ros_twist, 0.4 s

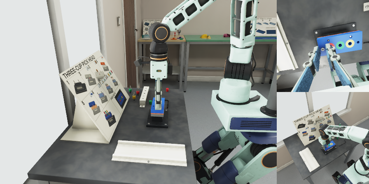R 381 157 950, 0 -1 -100, 2 -100 1, 18. Camera 389 923 1314, 9 -92 -38, -100 -8 -2

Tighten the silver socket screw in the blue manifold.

twist: {linear: {x: -0.002, y: 0.000, z: 0.001}, angular: {x: 0.01, y: 0.01, z: 0.29}}
gripper: {position: 0.000}
